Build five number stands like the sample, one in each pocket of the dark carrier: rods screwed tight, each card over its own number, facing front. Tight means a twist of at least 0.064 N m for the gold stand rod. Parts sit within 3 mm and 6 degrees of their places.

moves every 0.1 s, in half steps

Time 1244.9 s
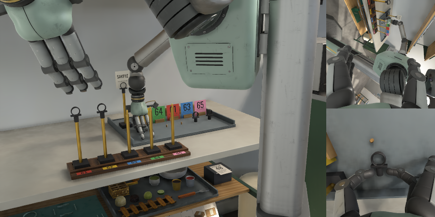C515 R468626615499600500544500410023t500478629i523602629m500520631r477599632e522506595 L467506381517547587492413549126t500576645i523426647m500426647r477426647e540452330

R502502499
hold
hold
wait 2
R500500500
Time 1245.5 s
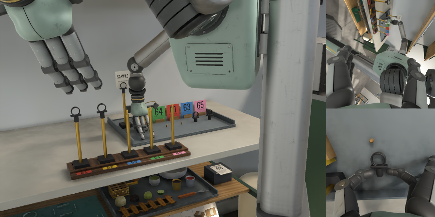C515 R468627615499600500544500410023t500478629i523603629m500520631r477599632e522506595 L467506381517547587492413549126t500576645i523426647m500426647r477426647e540452330

hold
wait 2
Rt500504500m500496500r500504497
Rt500505500m500495500
Rm500495500
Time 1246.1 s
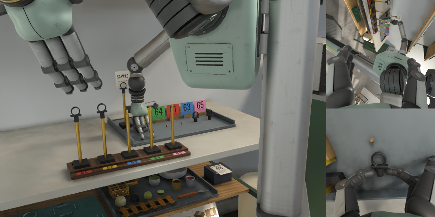C515 R468627615499600500544500410018t500481629i523603629m500517631r477601630e522506595 L467506381517547587492413549126t500576645i523426647m500426647r477426647e540452330

Rt500504500m500495500
Rt500503500m500495500
Rt500499500m500499500
Rt500500498i500498501m500497498r500498501
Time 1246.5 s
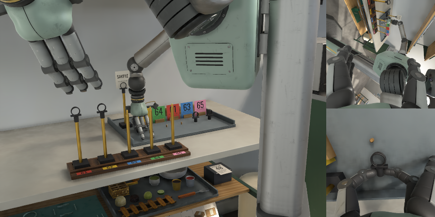C515 R468627615499600500544500410013t500483630i523603629m500514631r477603629e522506595 L467506381517547587492413549126t500576645i523426647m500426647r477426647e540452330

Rt500502498i500495504m500495497r500495505
Ri500494505r500494505
Rt500503499i500494505m500495498r500494505
Ri500494505r500494505
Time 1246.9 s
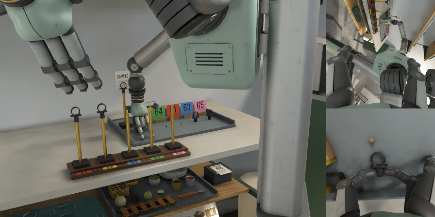C515 R468627615499600500544500410012t500483629i523598633m500512630r477598633e522506595 L467506381517547587492413549126t500576645i523426647m500426647r477426647e540452330

Rt500504498i500494505r500494505
Ri500493505r500494505
R501498502r500495503
R501494502
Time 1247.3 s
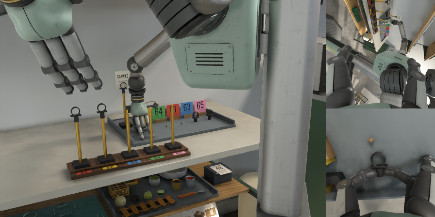C515 R468627615500600499544499410011t500483628i523594636m500512630r477594636e522506595 L467506381517547587492413549126t500576645i523426647m500426647r477426647e540452330

R501492502t500503499i500494504r500497502
R503488501i500494504r500493504
R502484499
R501484497
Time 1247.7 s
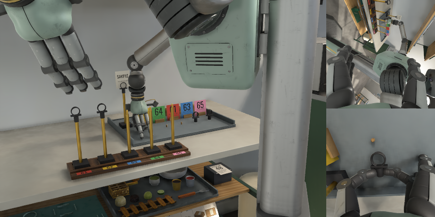C515 R468625615499600500544500410011t500483629i523588640m500512630r477587640e523505596 L467506381517547587492413549126t500576645i523426647m500426647r477426647e540452330

R501486497i500498501r500495503
R502486499
R502488499
R502492499i500498501
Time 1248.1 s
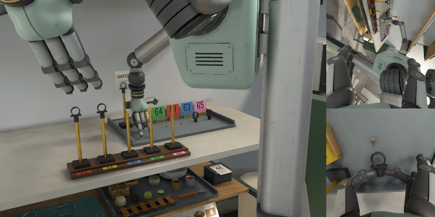C515 R468622615499600500544500410011t500483629i523586641m500512630r477583643e524503596 L467506381517547587492413549126t500576645i523426647m500426647r477426647e540452330

hold
R503496501
Ri500498501
R502498499
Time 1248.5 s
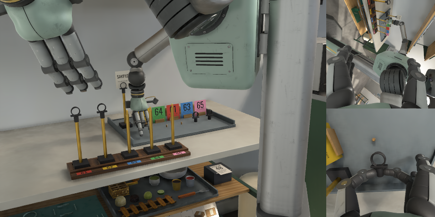C515 R468622615499600500544500410011t500483629i523583643m500512630r477583643e524503596 L467506381517547587492413549126t500576645i523426647m500426647r477426647e540452330

hold
hold
R500492500
R500486500
R501474497
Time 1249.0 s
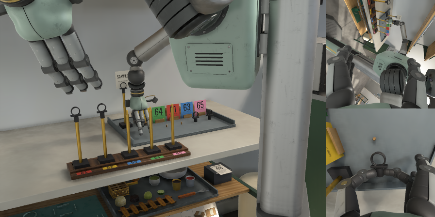C515 R468620615499600500544500410011t500483629i523583643m500512630r477583643e525503596 L467506381517547587492413549126t500576645i523426647m500426647r477426647e540452330

R503466497498502501500
R501460497495508502500
R501460497491516504500
R500462491486522504500
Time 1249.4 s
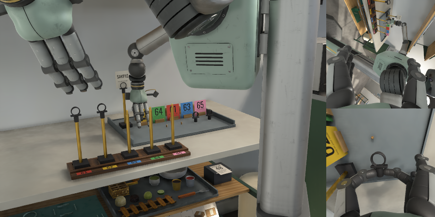C515 R468612615497600495536497407011t500483629i523583643m500512630r477583643e529499598 L467506381517547587492413549126t500576645i523426647m500426647r477426647e540452330

R498462486483526505500
R500466480481530506500
R500468476479530507500
R501472471478528505500
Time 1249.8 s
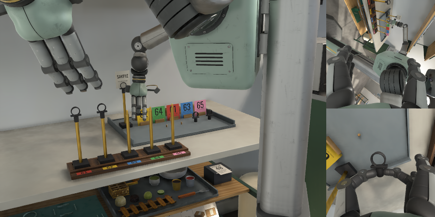C515 R467605610490598482516484403011t500483629i523583643m500512630r477583643e535498599 L467506381517547587492413549126t500576645i523426647m500426647r477426647e540452330

R501472471477528503500e521492502
R498474470477528503500
R500476470477528502500
R500478470476528500500
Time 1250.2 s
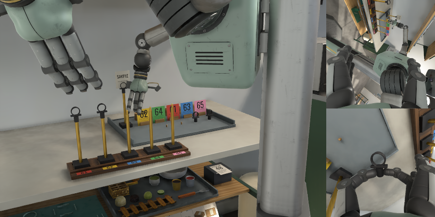C515 R466599603483594469496468405011t500483629i523583643m500512630r477583643e539497600 L467506381517547587492413549126t500576645i523426647m500426647r477426647e540451330

R499476472476526500500
R499476472475526498500
R497476473475526498500
R499476474474524496500
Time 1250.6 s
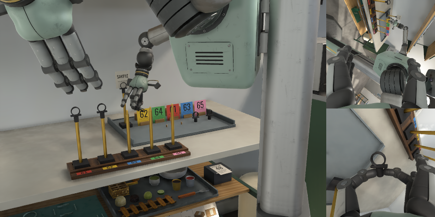C515 R465594597477587456477452416011t500483629i523583643m500512630r477583643e543497600 L467506381517547587492413549126t500576645i523426647m500426647r477426647e540451330

R499474474474524496500
R499474474473524494500
R499476474473522492500
R499476474473522492500
